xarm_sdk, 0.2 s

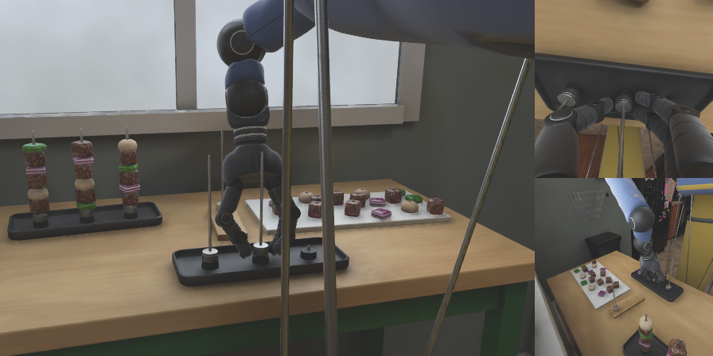R 624 -17 40, -38 4 -93, -6 -100 -1, 34, tips 0 -29 176, 15 27 178, -15 27 178. Camera -246 346 414, 89 -38 -26, -39 -92 2
arm.set_servo_cartesian([623.6, -17.5, 39.7, -179.2, 22.2, -3.1])
arm.set_gripper_position(190)
arm.move_thumb(0.0, -29.2, 176.2)
arm.move_index(15.2, 27.4, 177.9)
arm.move_middle(-15.2, 27.4, 177.9)

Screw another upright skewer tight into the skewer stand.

arm.set_servo_cartesian([624.9, -16.2, 40.4, -179.9, 22.3, 18.0])
arm.set_gripper_position(105)
arm.move_thumb(0.0, -18.2, 176.2)
arm.move_index(15.2, 16.4, 177.9)
arm.move_middle(-15.2, 16.4, 177.9)
